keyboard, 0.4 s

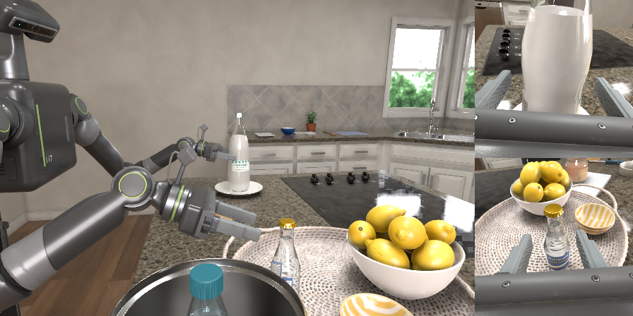R 24 225 490, 94 34 6, 6 0 -100, 57. L -10 238 1197, 98 17 -11, -11 0 -99, 110. Camera 1308, 0 21 98, 100 0 0

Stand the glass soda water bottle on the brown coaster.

L> a41 r13 w5
